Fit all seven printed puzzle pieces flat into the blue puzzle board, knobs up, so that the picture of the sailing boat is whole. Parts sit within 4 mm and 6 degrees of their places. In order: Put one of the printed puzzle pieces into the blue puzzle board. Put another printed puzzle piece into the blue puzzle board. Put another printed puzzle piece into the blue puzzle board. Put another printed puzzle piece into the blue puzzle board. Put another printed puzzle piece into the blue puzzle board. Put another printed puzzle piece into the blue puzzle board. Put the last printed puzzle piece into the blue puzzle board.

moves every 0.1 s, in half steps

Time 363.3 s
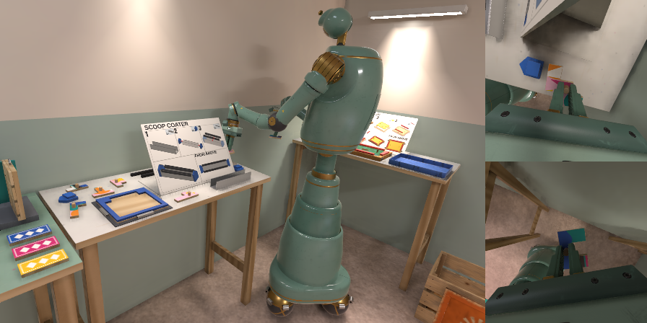C518 R560598687474597505516499599011e633571653 L489606617489598486423500563011e546555573

R500456500e500458500 L500456500e501454501
R500460500e501458501 L500460500e500454500
R500464500e504458502 L501464499e499456499
R501474501e510460505 L501474499e499458496
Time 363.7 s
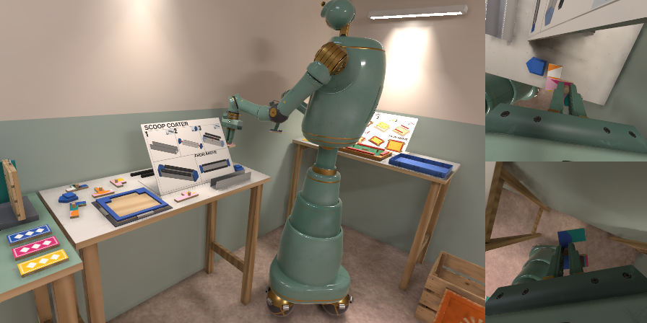C518 R560589687474597505516499599011e633562653 L489597617489598486422500563011e546545573

R503488500
hold
hold
hold
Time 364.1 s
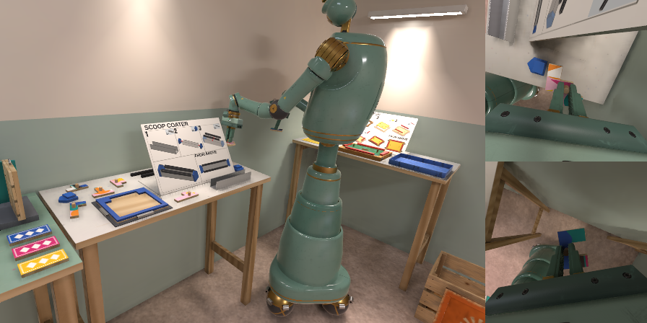C518 R560588688475597505515499599011e635559654 L489596616489598486423500563011e546542573

hold
R500498497500498500500 L506496495500504500500
R499498493500496500500 L512496489500510500500
R498500486500492500500 L523494481500518500500
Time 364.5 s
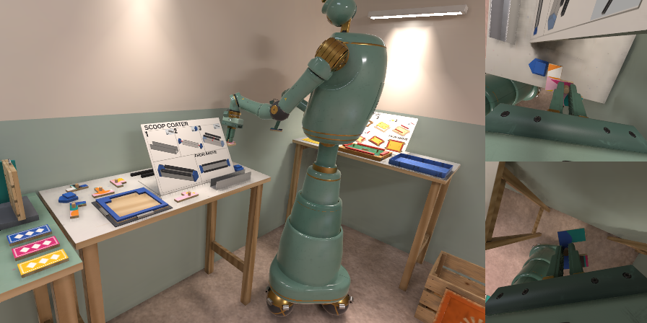C518 R560588687474597504514499599011e634559653 L490595615488598486425500566011e547543571

R498500480500488500500 L535490473500524500500
R498500477500486500500 L542488463500530500500
R498500474500484500500 L545488461499534499500
R495500472500482500500 L541488462499536499500
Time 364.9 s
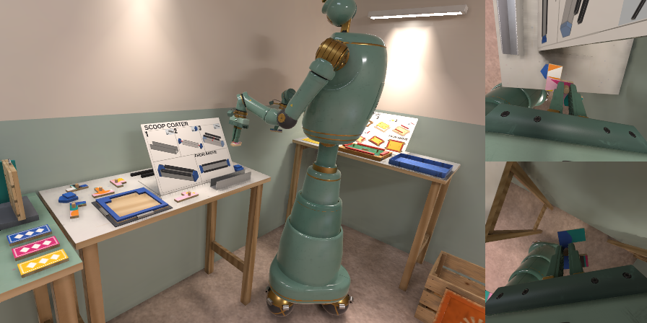C518 R559588682474597502504499600011e635559653 L499593609485598490441499581011e556551562

R494498473500482500500 L534490466499536499500e523520451
R495498474500482500500 L529492470499536499500
R495500474500482500500 L527494473499538499500
R497500473500484500500 L522496477500538497500
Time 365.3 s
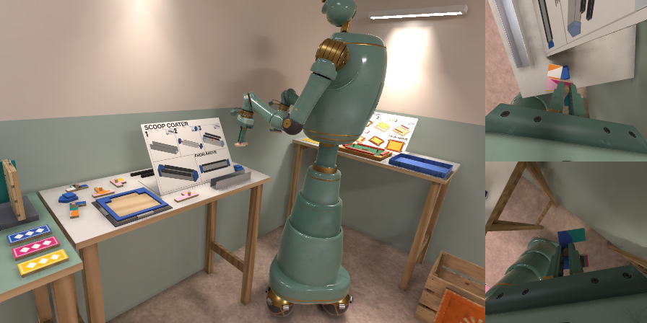C518 R558588677474597499490499600011e636559653 L505591602483598494465500594011e561554552

R497500473499484501500 L519498477500536500500
R497500473499482501500 L516498477500536500500
R495500474500482500500 L515498478500536500500
R495500474500484500500 L514496479500536500500
